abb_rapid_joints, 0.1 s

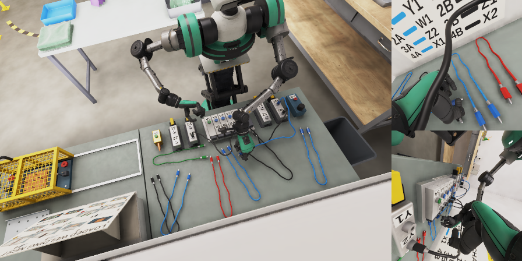R joints -52 54 39 132 -58 43 37, 371 -263 141, 86 23 -46, -26 97 0, 11, tips 18 29 106, 17 65 107, 7 43 74, -10 40 66, -21 39 59. L joints 68 2 -81 69 27 -72 86, 572 -107 36, 3 -16 -99, -98 -20 0, 11, tips 18 -28 107, 17 -66 108, 6 -43 74, -10 -41 66, -21 -39 59. Torso joints 284. Base. Camera 863 -331 992, -46 4 -89, 25 96 -9
T_ROB_R: MoveAbsJ [-51.9,53.9,38.9,131.9,-57.8,42.8,36.7], vmax, fine, tool0;
T_ROB_R: g_MoveTo 10.6;
T_ROB_R: Set_thumb [17.8,28.9,106.3];
T_ROB_R: Set_index [17.5,65.4,107.3];
T_ROB_R: Set_middle [6.5,43.5,74.1];
T_ROB_R: Set_ring [-9.9,40.3,65.9];
T_ROB_R: Set_little [-21.1,38.7,59.5];
T_ROB_L: MoveAbsJ [68.0,2.4,-81.1,68.8,26.7,-71.7,86.3], vmax, fine, tool0;
T_ROB_L: g_MoveTo 11.0;
T_ROB_L: Set_thumb [17.6,-28.5,106.7];
T_ROB_L: Set_index [17.3,-65.5,108.1];
T_ROB_L: Set_middle [6.5,-43.3,73.8];
T_ROB_L: Set_ring [-9.8,-40.5,66.4];
T_ROB_L: Set_little [-21.3,-38.6,59.2];
Set_torso [283.9];
Set_base [0.0,0.0,0.0];

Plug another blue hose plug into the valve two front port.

T_ROB_R: MoveAbsJ [-51.8,53.9,38.9,131.9,-57.7,42.8,36.6], vmax, fine, tool0;
T_ROB_R: g_MoveTo 10.9;
T_ROB_R: Set_thumb [17.5,28.1,106.3];
T_ROB_R: Set_index [17.4,65.5,107.1];
T_ROB_R: Set_middle [6.5,43.5,73.8];
T_ROB_R: Set_ring [-9.9,40.3,65.4];
T_ROB_R: Set_little [-20.5,38.8,58.8];
T_ROB_L: MoveAbsJ [67.8,2.0,-81.3,68.3,26.2,-71.4,86.6], vmax, fine, tool0;
T_ROB_L: Set_index [17.3,-65.4,108.1];
T_ROB_L: Set_middle [6.4,-43.7,73.7];
T_ROB_L: Set_little [-21.0,-38.6,59.0];
Set_base [0.0,0.1,0.0];
